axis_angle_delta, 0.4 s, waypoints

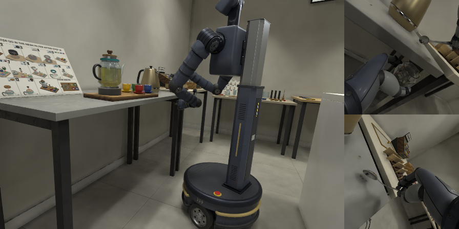R 541 -127 874, 17 -51 -84, 81 -42 42, 0, tips 13 42 124, 24 52 124, 6 54 125, -10 43 56, -22 42 51. L 495 -91 720, 67 -69 -26, -72 -70 0, 56, tips 15 -11 125, 24 -82 125, 7 -83 126, -10 -43 56, -22 -41 51. Base. Camera -559 1161 931, 67 -72 -19, -72 -69 7

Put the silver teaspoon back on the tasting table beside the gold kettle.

right position: 3.5 -0.2 1.8; rotation: -0.34 0.38 0.86 12.3; thumb: 0.3 1.5 -0.6; index: -0.2 -0.8 -0.3; middle: 0.0 -0.8 -0.3; ring: 0.0 0.0 0.0; little: 0.0 0.0 0.0
left position: 0.0 -0.3 0.1; gripper: 4.1; thumb: 0.3 -2.4 -0.3; index: -0.1 1.2 -0.1; middle: 0.0 1.4 -0.3; ring: 0.0 0.1 0.0; little: 0.0 0.0 0.0
base: 0.0 0.0 0.0
